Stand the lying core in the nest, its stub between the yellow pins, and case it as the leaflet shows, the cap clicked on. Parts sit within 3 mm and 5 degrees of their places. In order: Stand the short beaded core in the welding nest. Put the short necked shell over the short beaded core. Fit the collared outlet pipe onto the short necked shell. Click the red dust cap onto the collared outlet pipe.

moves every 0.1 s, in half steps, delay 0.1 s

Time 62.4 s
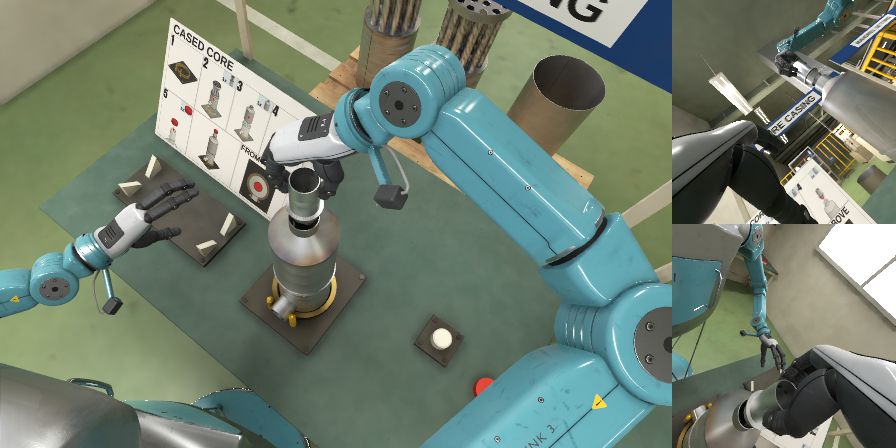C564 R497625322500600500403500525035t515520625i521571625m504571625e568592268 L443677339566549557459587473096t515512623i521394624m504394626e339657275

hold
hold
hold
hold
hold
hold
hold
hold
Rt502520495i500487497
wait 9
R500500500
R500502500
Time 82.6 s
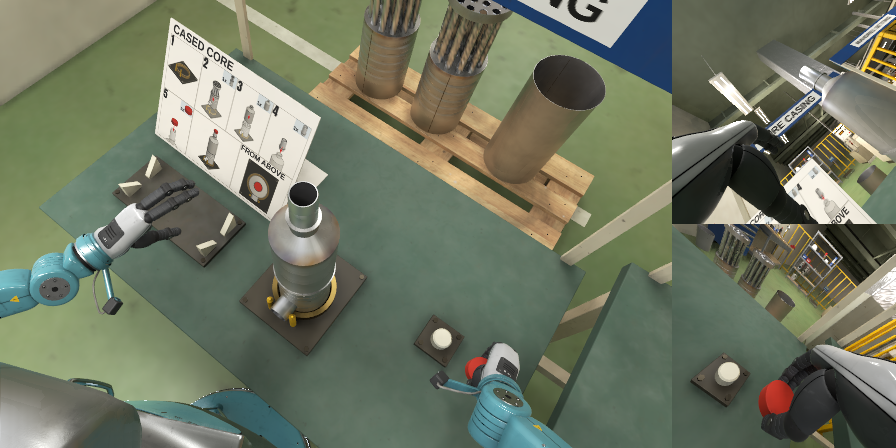C564 R579708277500600500564500577041t515517624i521574625m504573625e582609208 L443677339566549557459587473096t515512623i521394624m504394626e339658275

R453438526500460500500
R453438526500460502500
R453438526500460502500
R455436525500460500500
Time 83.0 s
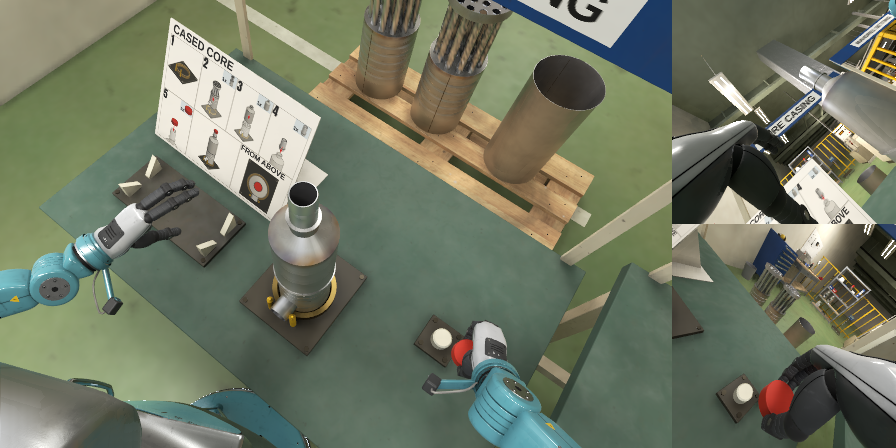C564 R567693283500600500536500593041t515517624i521574625m504573625e580604203 L443677339566549557459587473096t515512623i521394624m504394626e339658275

R455436527500462500500
R453438528500460500500
R453438526498460500500e500496502
R455438525498460500500e502502504
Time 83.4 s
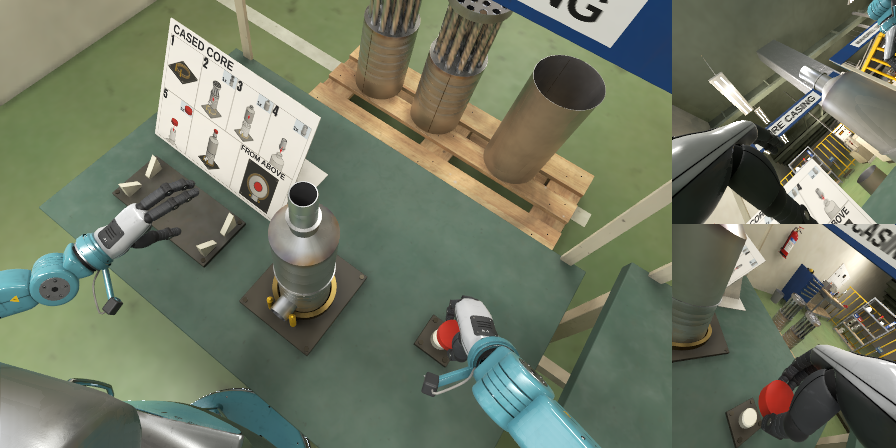C564 R559681288500600500512500599041t515517624i521574625m504573625e580601202 L443677339566549557459587473096t515512623i521394624m504394626e339658274

R453436528500460502500
R453438528500460502500
R453438528500460500500t502532492
R455438525500460500500
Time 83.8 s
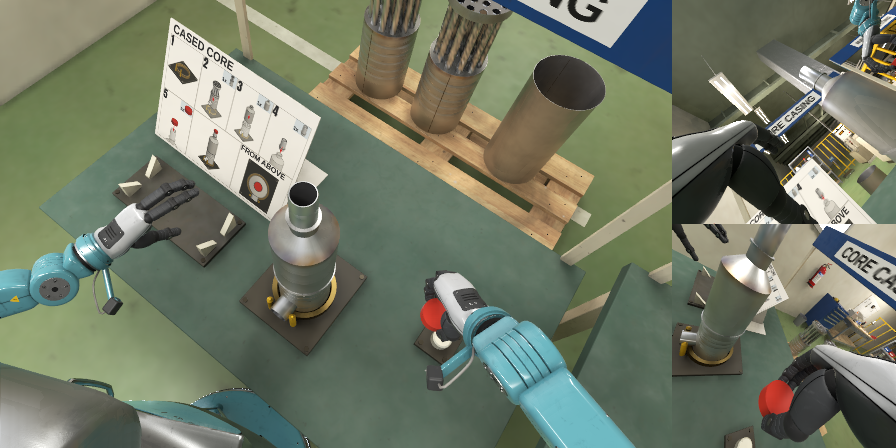C564 R549668293500600500483500599041t515517624i521574625m504573625e581602205 L443677339566549557459587473096t515512623i521394624m504394626e339658274

R453436526500460502500
R453436526500460502500
R453436528500460500500
R453438528500460500500
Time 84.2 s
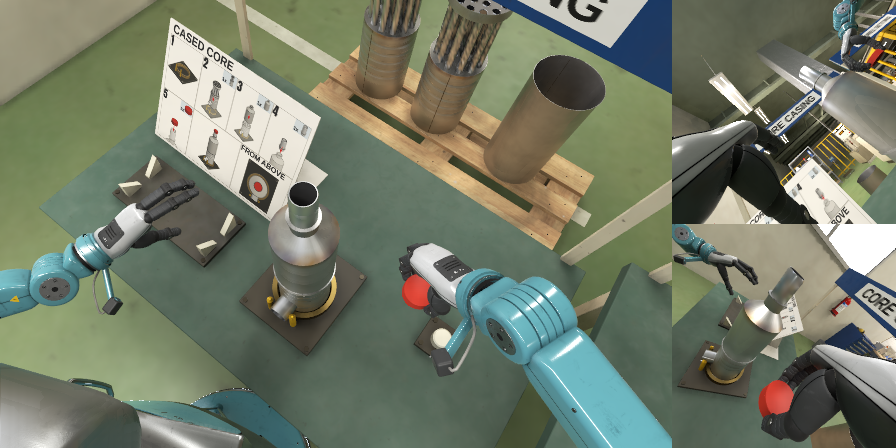C564 R539655299500600500456500590042t514517624i521574625m504573625e583606213 L443677339566549557459587473096t515512623i521394624m504394626e339658274

R453438528500460500500
R451436528498460500500
R447434530498462500500
R443434533500462500500e486504602
